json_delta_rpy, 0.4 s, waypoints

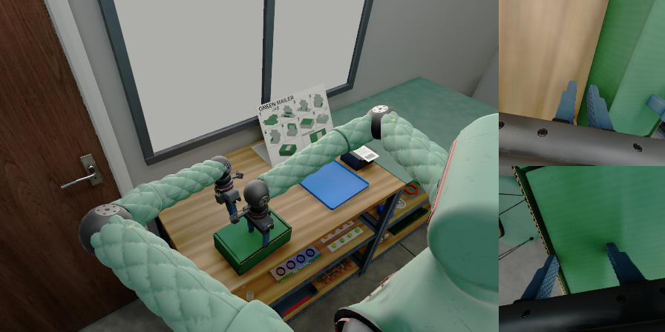R 594 -10 92, -5 0 -100, 100 8 -5, 68. L 745 0 62, -38 -3 -93, -92 -7 38, 16. Base. Camera 50 389 1022, 62 -41 -66, -56 -83 0

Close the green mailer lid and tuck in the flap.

{"right": {"position": {"x": -0.4, "y": -4.0, "z": 13.5}, "rotation": {"roll": -0.2, "pitch": 0.9, "yaw": 0.0}, "grip": 0.27}, "left": {"position": {"x": 7.9, "y": 2.8, "z": 13.0}, "rotation": {"roll": 0.2, "pitch": -0.7, "yaw": 1.5}, "grip": 0.33}, "base": {"forward": 0.1, "left": 0.0, "turn_left": 0.0}}
